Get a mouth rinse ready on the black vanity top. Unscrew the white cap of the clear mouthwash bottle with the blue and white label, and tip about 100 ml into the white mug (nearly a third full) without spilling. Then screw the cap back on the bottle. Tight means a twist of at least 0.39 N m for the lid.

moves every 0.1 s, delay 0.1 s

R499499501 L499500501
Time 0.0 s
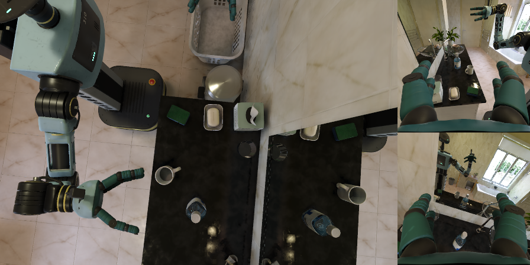C585 R462650223598518494500467406112t519434631i519566631m481566631r481434631e385713224 L510685361480512403402500520112t519566631i519434631m481434631r481566631e458719431

R499499502501500500500
R501500503504499499500
R504500505509498498500
R508501508516496496500
R511502511525495495500e499507503
R514502513534493494500e498509504
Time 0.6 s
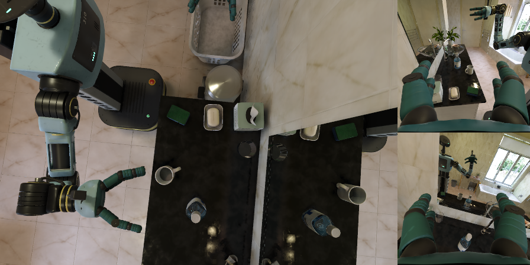C585 R464650224599516497501476403112t519434631i519566631m481566631r481434631e385714224 L510685361480512403402500520112t519566631i519434631m481434631r481566631e458719431

R517502515542491494500e498511505
R518501517551489494500e498513507
R519501517559487495500e498515508
R519500515567485496500e498516509
R518500512575482498500e498519511
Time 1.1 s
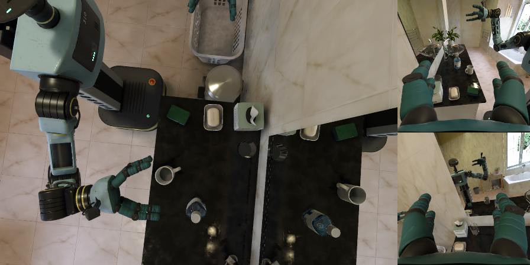C585 R472651231599503517514538409112t519434631i519566631m481566631r481434631e385718226 L510685361480512403402500520112t519566631i519434631m481434631r481566631e458719431

R517499506583480499500e497519512
R515500499589477501500e497521514
R515504490595474503500e496522515
R515508481599472503500
R515515471602470503500
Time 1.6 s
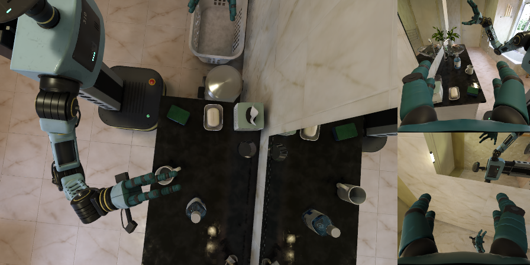C585 R480651233591470529528595511112t519434631i519566631m481566631r481434631e383726231 L510685361480512403402500520112t519566631i519434631m481434631r481566631e458719431

R515525462605468501500
R515537455606468499500e494521521
R514551451607469495500e494521522
R514564450606471492500
R512578452604475488500e493517521
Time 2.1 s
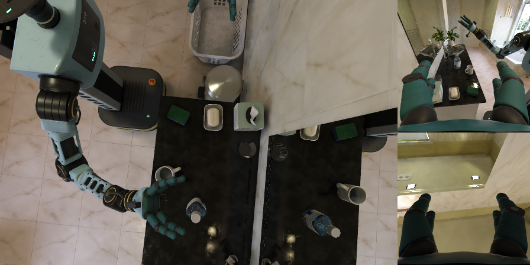C585 R486662216583444497494486599112t519434631i519566631m481566631r481434631e381735240 L510685361480512403402500520112t519566631i519434631m481434631r481566631e458719431

R510590457601480485500e493516521
R507599465597487483500e493515521
R503605475592493482500e493512520
R499607486585499482500e493510518
R494605496578504482500e493509517
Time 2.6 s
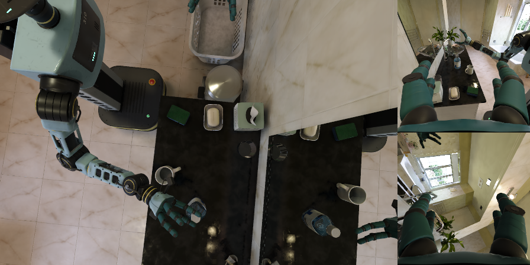C585 R491700197580468448460409494112t519434631i519566631m481566631r481434631e378743249 L510685361480512403402500520112t519566631i519434631m481434631r481566631e458719431

R491599505570508483500e494508515 L498499501
R488591511562511486500e495507514
R487580515554513489500e496505512
R487568517545513491500e497504510
R488555517536512493500e498503508
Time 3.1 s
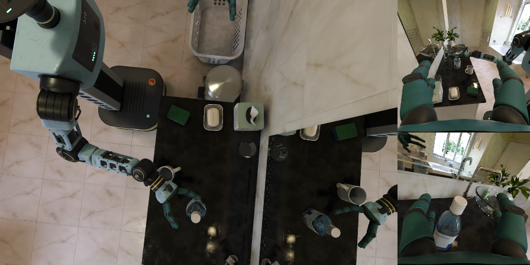C585 R487743197570515430437467430112t519434631i519566631m481566631r481434631e375746257 L510685361480512403402500520112t519566631i519434631m481434631r481566631e458719431

R489542515527510495500e499503506
R492528511519507497500e500502503
R495516507511504499500e501501501
Re501500500
hold
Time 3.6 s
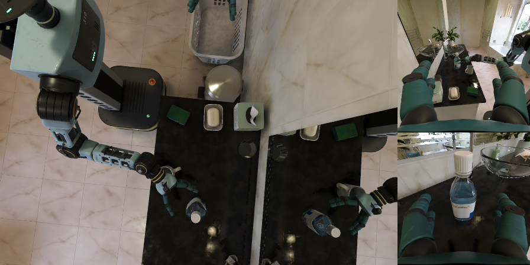C585 R483761203563537431426499432112t519434631i519566631m481566631r481434631e374747260 L510685361480512403402500520112t519566631i519434631m481434631r481566631e458719431

hold
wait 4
R498498501
hold
hold
hold
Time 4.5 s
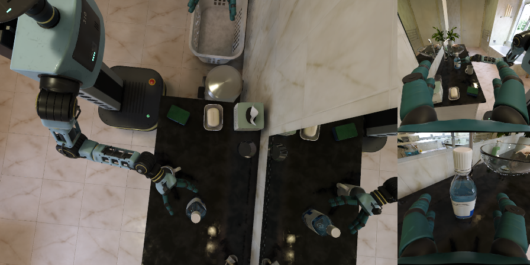C585 R483761203563538432426500433112t519434631i519566631m481566631r481434631e374747260 L510685361480512403402500520112t519566631i519434631m481434631r481566631e458719431

R508509491t500505500i500495500m500495500r500505500
R516520483
R522527476t500505500i500495500m500495500r500505500e527503493
R523529475t500504500i500496500m500496500r500504500e530502493
R522527476t500505500i500496500m500496500r500504500e529501493
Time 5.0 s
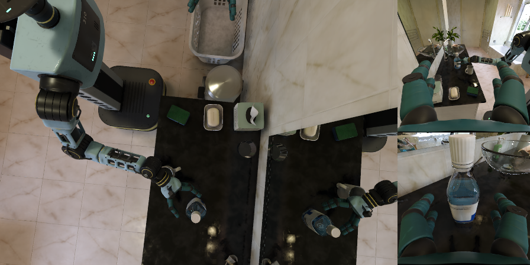C585 R488768198562538431426500433105t519440631i519561631m481561631r481439631e379748259 L510685361480512403402500520112t519566631i519434631m481434631r481566631e458719431

R519524479t500504500i500496500m500496500r500504500e528500495
R516520482500500500500t500504500i500496500m500496500r500504500e525500496
R513517486t500504500i500496500m500496500r500504500e522499497
R508511491t500504500i500496500m500496500r500504500e515500498
Rt500504500i500496500m500496500r500504500e508500499
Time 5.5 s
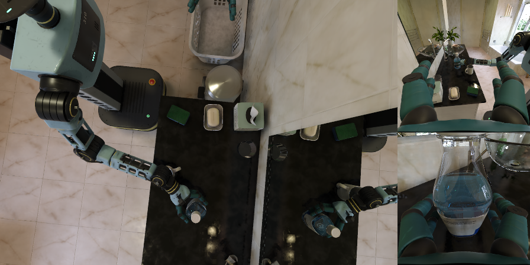C585 R496777189562537431426500433092t519446631i519555631m481555631r481445631e390748257 L510685361480512403402500520112t519566631i519434631m481434631r481566631e458719432

Rt500504500i500496500m500496500r500504500
Rt500504500i500496500m500496500r500504500
Rt500504500i500496500m500496500r500504500
Rt500504500i500496500m500496500r500504500
Rt500504500i500496500m500496500r500504500
Rt500504500i500496500m500496500r500504500
Rt500504500i500496500m500496500r500504500
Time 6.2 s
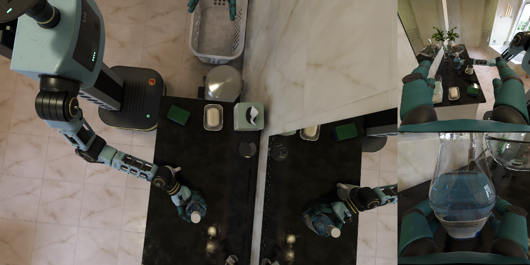C585 R497778188562538431426500433077t519455631i519547631m481547631r481453631e392748256 L510685361480512403402500520112t519566631i519434631m481434631r481566631e458719431

Rt500499500i500496500m500496500r500504500
Ri500496500m500496500r500504500
Ri500496500m500496500r500499500
Ri500496500m500501500
Rt500503500i500495500m500495500r500505500
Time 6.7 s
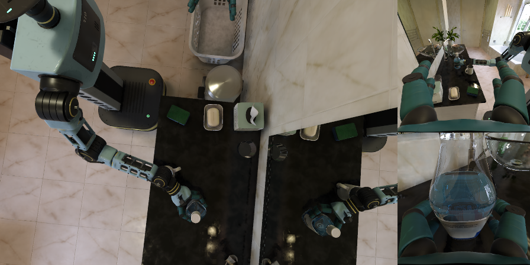C585 R497778188562538431426500433073t519454631i519543631m481544631r481454631e392748256 L510685361480512403402500520112t519566631i519434631m481434631r481566631e458719432

Rt500511500i500484499m500484499r500518499
Rt500519498i500473496m500472496r500529496
Rt500520498i500470494m500470495r500532495
Rt500518498r500530495
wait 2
R499486502 Lt500488500i500512500m500512500r500488500
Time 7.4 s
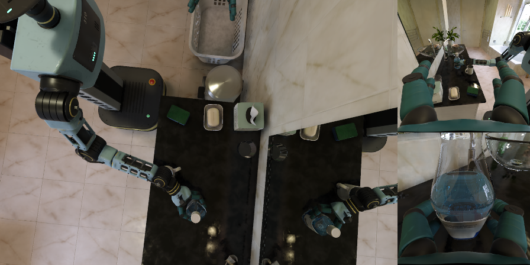C585 R497778188562538431426500433064t519459631i519539631m481540631r481459631e392748256 L510685361480512403402500520112t519566631i519434631m481434631r481566631e458719431

R499472504 L498500499
R499454510498500499500e492494489 L491503489502500497500t500489500i500511500m500511500r500489500
R498443519497500500500e492494491 L483506478505501494500t500489499i500511499m500511499r500489499
R497441532494500500500e492499499 L475508465509501489500t500489500i500511500m500511500r500489500
R496446543491501500500e494504508 L470509457512502486500t500489500i500511500m500511500r500489500
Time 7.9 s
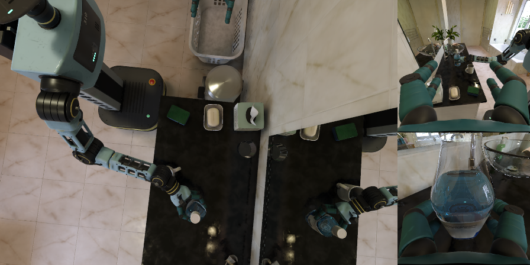C585 R496767191562537431426499433064t518459631i519538631m481540631r481459631e389747254 L508686357481515403402502520088t519552631i519447631m481447631r481553631e458720431

R494456553489501500500e494509518 L469509454514503484500t500489500i500512500m500512500r500488500
R491466560488501500500e494511524 L469508455515504483500t500497500i500505500m500505500r500495500
R488475565487501500500e491512529 L470507458516504482500t500487499i500519498m500519498r500481498
R485482567487502500500e489511531 L471506460516505482500t500498500i500503500m500503500r500497500
R482488568487502500500e487509531 L472506461516506483500t500486498i500519497m500519497r500481497
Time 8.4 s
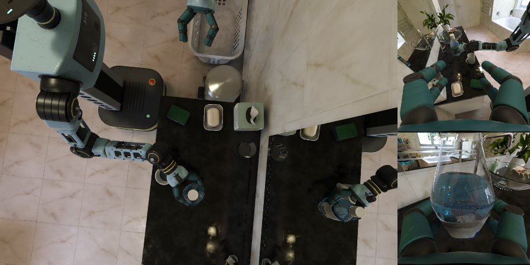C585 R494750213561528426425488435064t518459631i519538631m481540631r481459631e385750261 L496690338482538409405519526059t519538631i519462631m481462631r481538631e461718427

R479493568488502500500e485507531 L473506461516507484500t500503500i500496500m500496500r500504500
R476496567489501500500e482504529 L474506461516507484500
R473498566490501500500e480502527 L474507462516508484500
R470499564490501500500e479500525 L474507462517508484500
R467500562491501500500e478498523 L474509461517509485500
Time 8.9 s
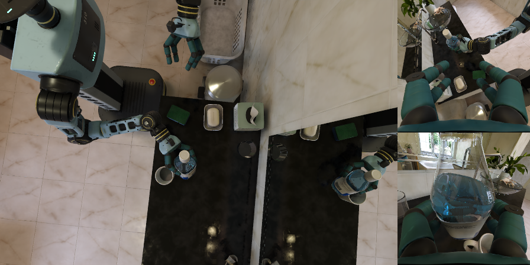C585 R485748241559515421424477439064t518459631i519538631m481539631r481458631e378753274 L485694321486562423415533542053t519535631i519466631m481466631r481534631e468709417

R464500559492501500500e477496520 L474511460517510486500
R462500556493501500500 L474513459517510486500
R464500548495500500500 L474516457517510487500
R468500539496500500500 L474519456516510488500
R478499525 L476522459514509490500
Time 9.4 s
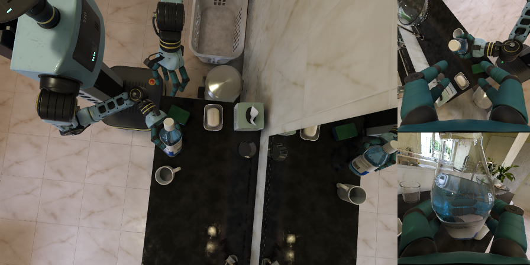C585 R470748265558507419424470443063t518459631i519538631m481539631r481458631e367751282 L475700304491581443430536562056t519536631i519464631m481464631r481536631e471697399

L480521464511508492500
L487515477507505495500
hold
L497502498
hold
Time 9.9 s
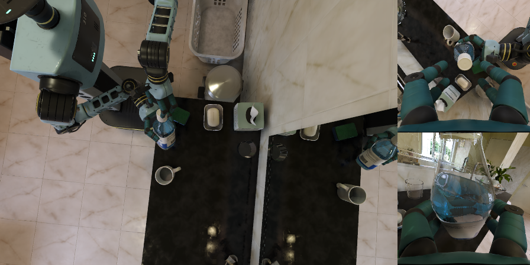C585 R465749271558506419424469444063t518459631i519538631m481539631r481458631e364750284 L468708291494590457441532574056t519536631i519464631m481464631r481536631e469691384

hold
hold
hold
hold
L498498502
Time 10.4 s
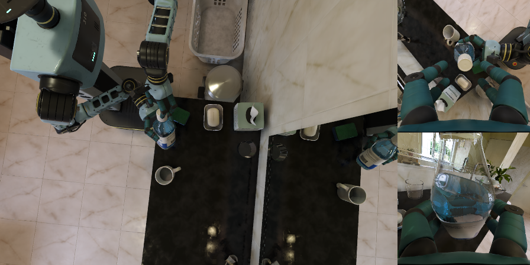C585 R465749271558505419424469444063t518459631i519538631m481539631r481458631e364750284 L468708291495590457441532574056t519536631i519464631m481464631r481536631e469691384

hold
hold
L498499502
hold
hold
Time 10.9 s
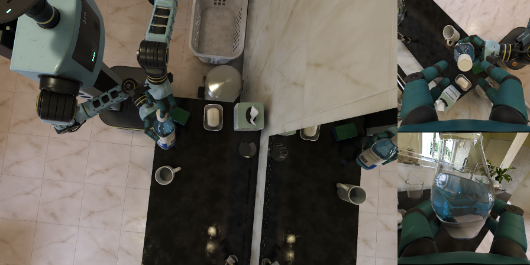C585 R465749271558505419424469444063t518459631i519538631m481539631r481458631e364750284 L468707291495590457441532574056t519536631i519464631m481464631r481536631e469691384

L497512497499500499500t500495500i500505500m500505500r500495500
L496523492
L496530489498499499500t500495500
L497528489499499499500t500495500i500505500m500505500r500495500
L497522491t500495500i500505500m500505500r500495500e496514494
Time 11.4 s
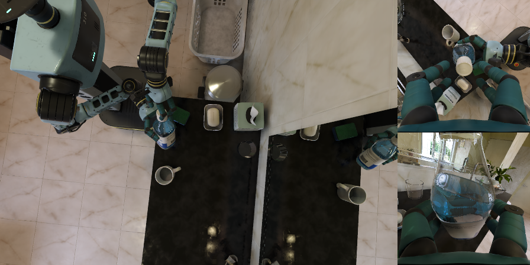C585 R465749271558505419424469444063t518459631i519538631m481539631r481458631e364750284 L467714289496590456441533573047t519532631i519468631m481468631r481532631e469694383

L498516493t500495500e497509495
L498509497t500495500i500505500m500505500r500495500e498507497
Lt500495500i500505500m500505500r500495500
Lt500495500
Lt500495500i500505500m500505500r500495500
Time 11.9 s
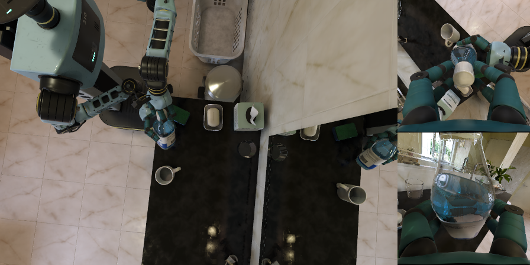C585 R465749271558506419424469444063t518459631i519538631m481539631r481458631e364750284 L467721285496590456440534573033t519524631i519474631m481474631r481526631e468698382

Lt500495500i500504500m500504500r500496500
Lt500495500i500504500m500504500r500496500
Lt500495500i500504500m500504500r500496500
Lt500495500i500504500m500504500r500496500
Lt500501500i500504500m500504500r500496500
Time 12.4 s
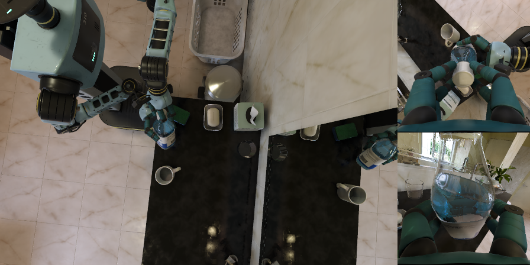C585 R465749271558506419424469444064t518459631i519538631m481539631r481458631e364750284 L467721285496590456440534573020t519517631i519480631m481480631r481520631e468698382

Lt500501500i500499500m500504500r500496500
Li500499500m500499500r500496500
Lt500489496i500513495m500512495r500487495
Lt500482493i500525489m500524489r500477489
Lt500483492i500526488m500525488r500477488
